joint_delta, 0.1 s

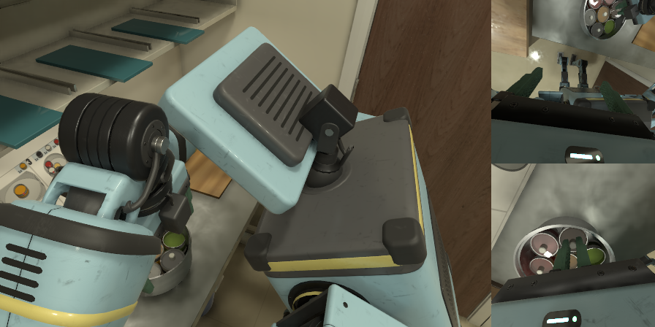R joints 124 12 -89 88 94 -92 111, 505 -3 926, 0 0 -100, -57 -82 0, 13. L joints 144 50 -53 116 -43 115 -93, 309 218 1206, 0 -21 -98, -2 -98 21, 110. Torso joints 365. Base. Camera 129 464 1582, 22 -75 -63, -95 -31 4

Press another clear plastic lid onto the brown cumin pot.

R501499484500502516499494 L499501500501499500499500 B500500500
